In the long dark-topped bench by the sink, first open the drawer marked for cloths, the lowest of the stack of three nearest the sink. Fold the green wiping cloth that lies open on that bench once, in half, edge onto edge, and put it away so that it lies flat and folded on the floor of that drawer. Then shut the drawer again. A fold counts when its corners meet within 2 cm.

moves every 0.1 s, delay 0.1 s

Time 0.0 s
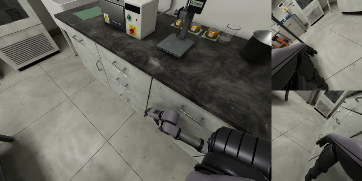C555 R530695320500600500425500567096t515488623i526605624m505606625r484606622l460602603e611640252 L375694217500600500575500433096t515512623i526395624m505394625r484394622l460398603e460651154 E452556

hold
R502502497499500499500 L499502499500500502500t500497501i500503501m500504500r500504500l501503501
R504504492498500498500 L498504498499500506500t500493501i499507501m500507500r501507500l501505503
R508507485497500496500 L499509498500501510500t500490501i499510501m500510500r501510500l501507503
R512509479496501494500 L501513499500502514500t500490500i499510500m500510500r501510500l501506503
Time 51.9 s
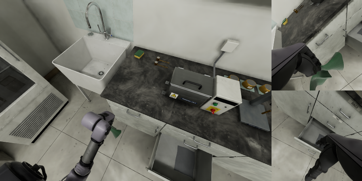C557 R556704195479590463544543579096t515488623i526605624m505606625r484606622l460602603e507635131 L456681297485597478453474416000t514462624i521451625m505453625r488457556l472460551e426653216 E529557

L485531474
L489524480
L494514489
hold
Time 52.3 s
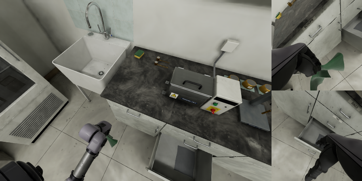C557 R556704195479590463544543579096t515488623i526605624m505606625r484606622l460602603e507635131 L450694286484596477452472417000t514462624i521451625m505453625r488457556l472460551e418648202 E529557

hold
hold
hold
hold
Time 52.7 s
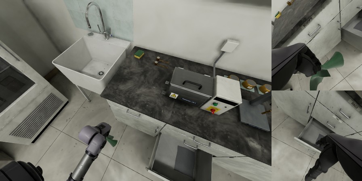C557 R556704195479590463544543579096t515488623i526605624m505606625r484606622l460602603e507635131 L450695285484596477452472417000t514462624i521451625m505453625r488457556l472460551e417647201 E529557

L500500500
hold
hold
hold
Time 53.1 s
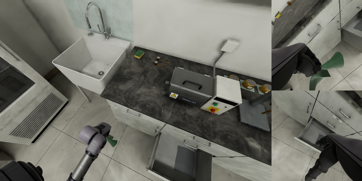C557 R556704195479590463544543579096t515488623i526605624m505606625r484606622l460602603e507635131 L450695285484596477452472417000t514462624i521451625m505453625r488457556l472460551e417647201 E529557

hold
hold
hold
hold
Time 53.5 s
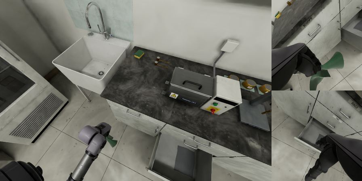C557 R556704195479590463544543579096t515488623i526605624m505606625r484606622l460602603e507635131 L449695285484596477452472417000t514462624i521451625m505453625r488457556l472460551e417647201 E529557

hold
hold
hold
hold
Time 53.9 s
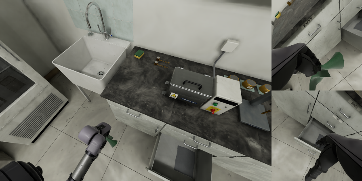C557 R556704195479590463544543579096t515488623i526605624m505606625r484606622l460602603e507635131 L450695285484596477452472417000t514462624i521451625m505453625r488457556l472460551e417647201 E529557

hold
hold
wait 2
B501496500
B502489501
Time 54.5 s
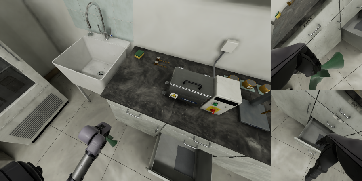C557 R556704195479590463544543579096t515488623i526605624m505606625r484606622l460602603e507635131 L449695285484596477452472417000t514462624i521451625m505453625r488457556l472460551e417647201 E529557

B503480502
B504472503
B505465504
B506458504
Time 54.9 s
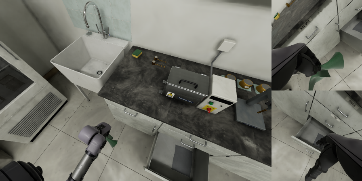C557 R556704195479590463544543579096t515488623i526605624m505606625r484606622l460602603e506635132 L449695285484596477452472417000t514462624i521451625m505453625r488457556l472460551e415647202 E529557

B507452505
B508446505
B509442506
B510438506
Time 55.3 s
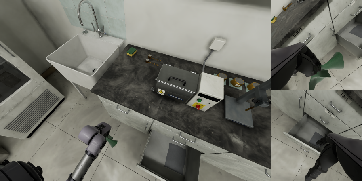C557 R556704195479590463544543579096t515488623i526605624m505606625r484606622l460602603e504635132 L450695285485596477452472417000t514462624i521451625m505453625r488457556l472460551e414647203 E529557

B511433507
B511430507
B511429507
Lm500520486 B511428507
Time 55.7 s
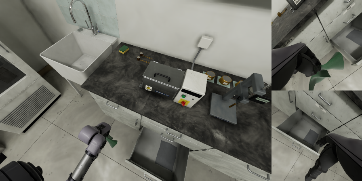C557 R556704195479590463544543579096t515488623i526605624m505606625r484606622l460602603e503635133 L450695285485596477452472417000t514462624i521451625m505453625r488457556l472460551e413647203 E529557

B511428507
B511427507
B511428507
B511431507
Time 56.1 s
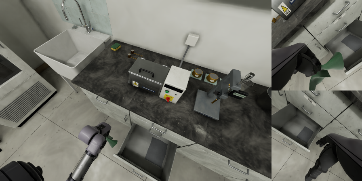C557 R556704195479590463544543579096t515488623i526605624m505606625r484606622l460602603e507635131 L449695285485596477452472417000t514462624i521451625m505453625r488457556l472460551e417647201 E529557

B510434507
B509438507
B509441506
B508448505
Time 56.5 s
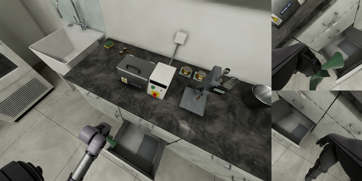C557 R556704195479590463544543579096t515488623i526605624m505606625r484606622l460602603e504635132 L449695285484596477452472417000t514462624i521451625m505453625r488457556l472460551e414647203 E529557

B507453505
B506458504
B506466503
B505473503
